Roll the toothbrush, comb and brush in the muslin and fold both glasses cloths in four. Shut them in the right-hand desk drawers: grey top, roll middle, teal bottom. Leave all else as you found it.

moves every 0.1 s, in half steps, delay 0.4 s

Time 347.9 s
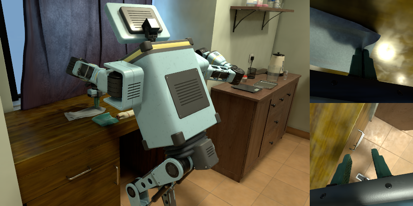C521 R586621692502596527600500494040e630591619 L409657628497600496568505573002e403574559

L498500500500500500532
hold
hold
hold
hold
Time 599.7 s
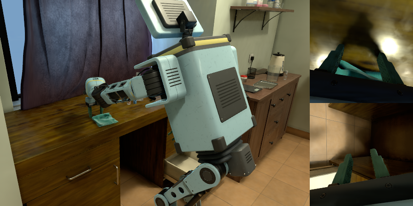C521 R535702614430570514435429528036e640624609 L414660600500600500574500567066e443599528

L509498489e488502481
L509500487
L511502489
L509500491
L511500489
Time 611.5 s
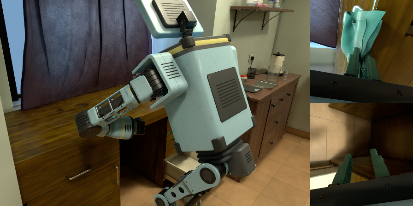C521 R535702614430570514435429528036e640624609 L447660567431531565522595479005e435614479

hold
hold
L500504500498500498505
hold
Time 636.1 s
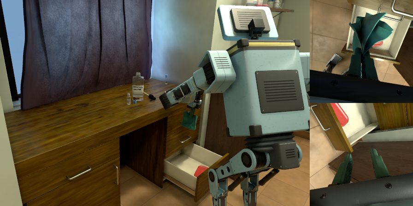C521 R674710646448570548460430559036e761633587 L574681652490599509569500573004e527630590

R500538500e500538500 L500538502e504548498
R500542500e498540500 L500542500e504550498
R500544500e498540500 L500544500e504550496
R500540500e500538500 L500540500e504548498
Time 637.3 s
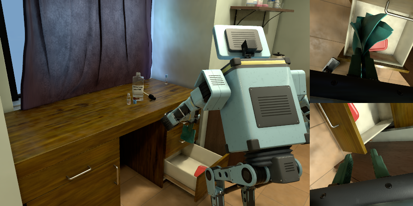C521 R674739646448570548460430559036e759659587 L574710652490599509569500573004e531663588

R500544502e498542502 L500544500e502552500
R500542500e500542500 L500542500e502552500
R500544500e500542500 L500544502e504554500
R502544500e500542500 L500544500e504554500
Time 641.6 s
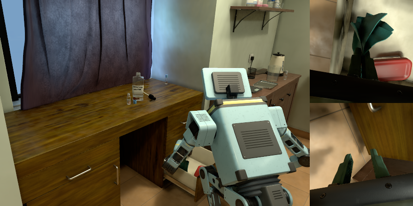C521 R674800646448570549460429558036e757716588 L567780657489599508568501573004e536738585

L494542503
L496538504498500502500
L496522502
hold
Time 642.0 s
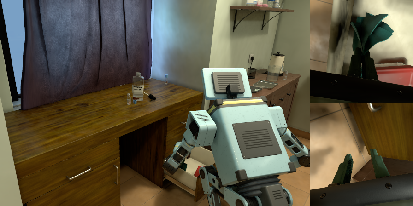C521 R674800646448570549460429558036e757716588 L565788658487599506568504573004e537739585

L500500500
hold
hold
hold
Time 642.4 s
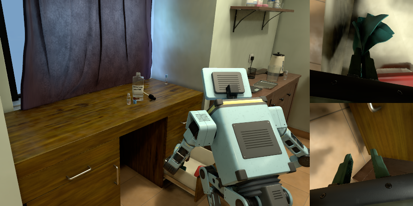C521 R674800646448570549460429558036e757716588 L564793658486599505568505573004e538739585

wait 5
L504508504498500502500
L507518509498498504500
L509520509498498504500
L507520509498500504500e509498517
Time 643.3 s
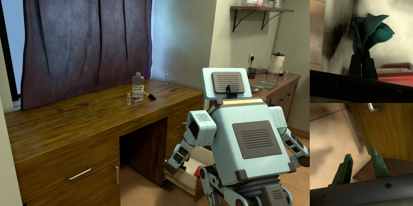C521 R674800646448570549460429558036e757716588 L564794658486599505568505573004e538739585

L511516511498500504500
L513512513496498502500
L513510513496498502500
L511510513498500504500
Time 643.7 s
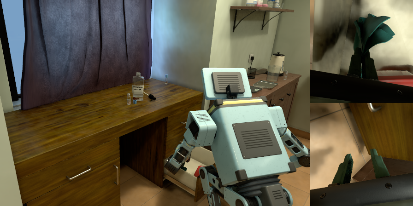C521 R674800646448570549460429558036e757716588 L566798660484599503568509573004e541740589

L511510513498500504500
L511510513496500504500
L513512513
L513512513498498504500
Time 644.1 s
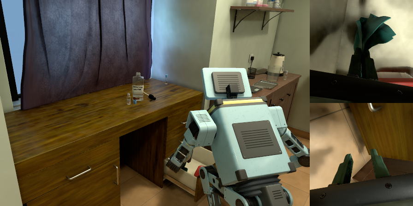C521 R674800646448570549460429558036e757716588 L569800663482598501567512573004e545740593

L513510513498498504500
L513510513496500504500
L511512513496500504500
L509514511496498504500
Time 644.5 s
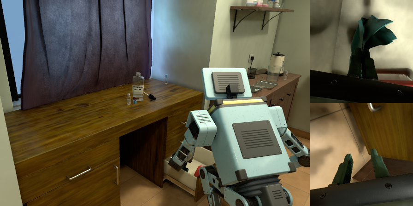C521 R674800646448570549460429558036e757716588 L572803666479598498566516574004e549740597

L509514511496498504500
L511514511498500504500
L511514511498500504500
L511516511496498504500
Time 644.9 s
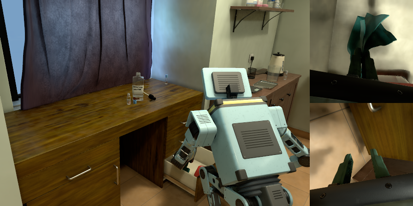C521 R674800646448570549460429558036e757716588 L574805668477597495565519573004e553739602

L509518511496498504500
L511516511496500504500
L511516511496500504500
L511516511498500504500
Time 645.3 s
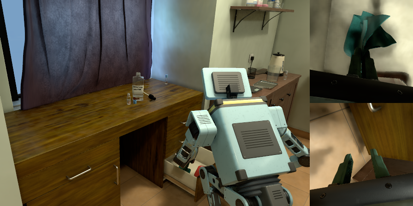C521 R674800646448570549460429558036e757716588 L576809671474596492564523573004e558738607

hold
hold
L500500500
hold
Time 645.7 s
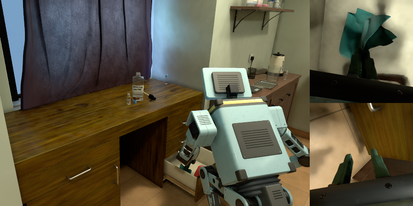C521 R674800646448570549460429558036e757716588 L578812673472595489563527572004e563736612

hold
L504504502498500502500
L506510505498498504500
L505512507500498504500
L503510506
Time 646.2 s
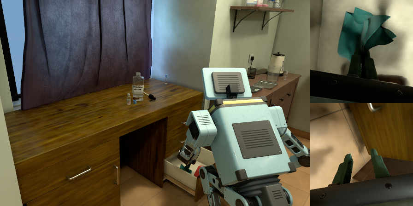C521 R674800646448570549460429558036e757716588 L578813673471595490563527572004e564736612

L505510507500500502500
L507510507500500504500
L506512505500500504500
L506512505502500504500
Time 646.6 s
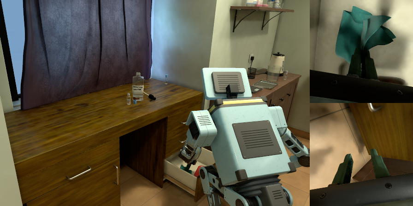C521 R674800646448570549460429558036e757716588 L579815674469595488562529573004e567735614

L502512504502500504500
L504510502500500504500
L504512502500500504500
L504514504500498504500
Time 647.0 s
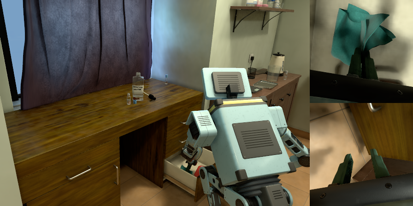C521 R674800646448570549460429558036e757716588 L581817676467594489561531573004e571734617

L504514504500498504500
L502514502500500504500
hold
hold
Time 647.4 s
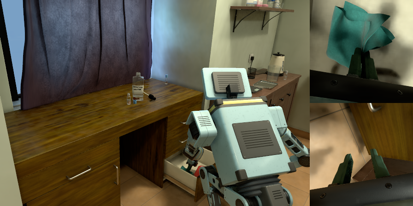C521 R674800646448570549460429558036e757716588 L582820677464593488560533573004e575732620

hold
hold
L502498500500500500533
L502494502
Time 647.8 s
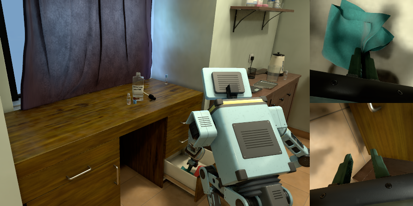C521 R674800646448570549460429558036e757716588 L582821677462592488559534573005e578730622

hold
hold
hold
hold
hold
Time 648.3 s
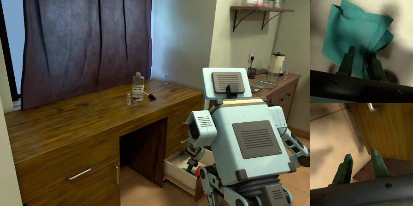C521 R674800646448570549460429558036e757716588 L582820677462592488559534573038e578730622

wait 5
L504492502
L506484505
L506482505
L504484502
L506484503
L506482501
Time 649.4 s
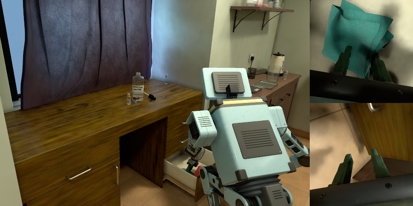C521 R674800646448570549460429558036e757716588 L583819678462592488560533573038e577730622

L504474498500500496500
L503468494499500490500
L501464492499500488500
L501464494499502488500e463510485
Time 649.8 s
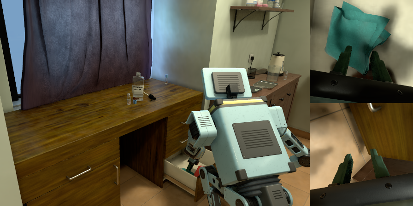C521 R674800646448570549460429558036e757716588 L584815678462592488560533573038e576731621

L501464494499502488500
L499464494499500488500
L499460488499500486500
L497456484500500482500
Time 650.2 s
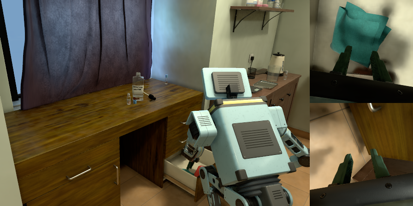C521 R674800646448570549460429558036e757716588 L584808677470595488562529573038e568734616

L496456482500500480500
L496458482500500480500
L496458480500500480500
L498456480500500482500
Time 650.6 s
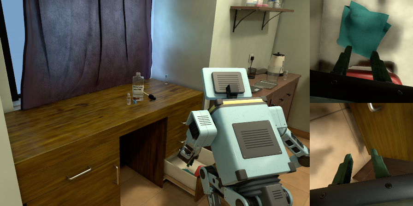C521 R674800646448570549460429558036e757716588 L584799675481597489566521572038e562736611

L496458482500500482500
L493460483502500482500
L493460483502498482500e474502480
L493462485501498484500
